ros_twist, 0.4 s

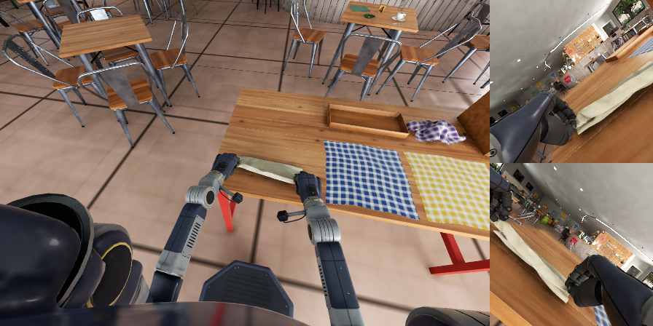R 477 -112 54, 54 9 -84, 82 14 55, 0, tips 16 53 119, 21 55 124, 4 54 125, -12 51 121, -28 53 109. L 508 137 52, 54 -10 -83, -82 15 -55, 0, tips 16 -49 120, 20 -60 126, 4 -54 124, -13 -52 122, -28 -53 109. Base. Head 12 54. Camera 103 14 661, 57 12 -81, 20 -98 0

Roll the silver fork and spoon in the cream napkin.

right_twist: {linear: {x: -0.022, y: 0.001, z: -0.035}, angular: {x: 0.01, y: -0.05, z: 0.00}}
right_gripper: {position: 0.000}
right_thumb: {thumb_x: 0.000, thumb_y: 0.000, thumb_z: 0.000}
right_index: {index_x: 0.000, index_y: 0.000, index_z: 0.000}
right_middle: {middle_x: 0.000, middle_y: 0.000, middle_z: 0.000}
right_ring: {ring_x: 0.000, ring_y: 0.000, ring_z: 0.000}
right_little: {little_x: 0.000, little_y: 0.000, little_z: 0.000}
left_twist: {linear: {x: -0.017, y: 0.001, z: -0.027}, angular: {x: 0.00, y: -0.04, z: 0.00}}
left_gripper: {position: 0.000}
left_thumb: {thumb_x: 0.000, thumb_y: 0.000, thumb_z: 0.000}
left_index: {index_x: 0.000, index_y: 0.000, index_z: 0.000}
left_middle: {middle_x: 0.000, middle_y: 0.000, middle_z: 0.000}
left_ring: {ring_x: 0.000, ring_y: 0.000, ring_z: 0.000}
left_little: {little_x: 0.000, little_y: 0.000, little_z: 0.000}
cmd_vel: {linear: {x: 0.000, y: 0.000}, angular: {z: 0.000}}
head: {pan: 0.00, tilt: 0.00}
